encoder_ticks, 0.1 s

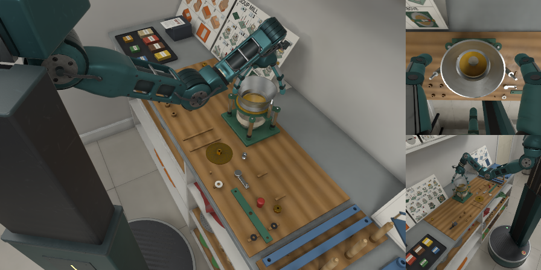R joints 54 49 71 35 -94 130, 464 -423 225, 3 -2 -100, -99 -10 -2, 148, tips 0 -91 149, 79 45 149, -78 45 149. Torso joints 716. Base. Camera -348 -338 864, 65 8 -76, 13 -99 0
2665,2607,2853,2442,973,3530,148,0,-91,149,79,45,149,-78,45,149,716,0,0,2048

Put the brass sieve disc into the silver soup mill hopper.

2667,2599,2881,2439,961,3548,148,0,-85,153,73,41,153,-73,42,153,716,0,0,2048
